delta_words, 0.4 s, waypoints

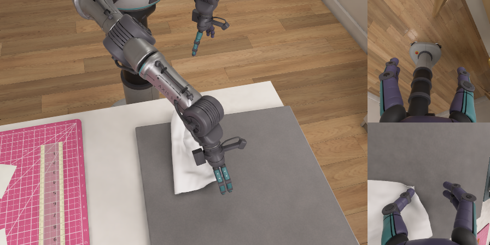R 105 625 287, 30 87 -39, 17 -45 -88, 43, tips 0 -28 96, 8 27 97, -8 26 97. L 76 608 720, 0 100 0, -52 0 -86, 83, tips 0 50 96, 8 -49 97, -8 -49 97. Camera 1510, 3 82 58, 100 -3 0

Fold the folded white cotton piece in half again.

R left 1 up 16 away 4 tipaway 1 cw 1 tipleft 1 open 1t500501500i500500500 L right 0
